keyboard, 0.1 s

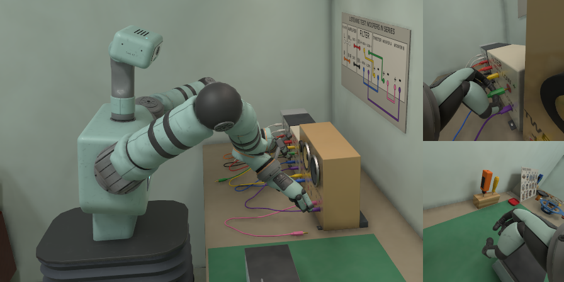R 180 567 1065, 38 89 26, 47 6 -88, 12, tips 14 23 90, 14 56 92, 5 37 62. L 236 660 1658, 60 78 16, 5 17 -98, 2, tips 14 -28 90, 15 -47 92, 6 -37 53. Base. Camera 1562, -3 33 94, 100 9 0

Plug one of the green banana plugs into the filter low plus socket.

L> d2 x2 thumb 0 -1 0 index 0 1 0
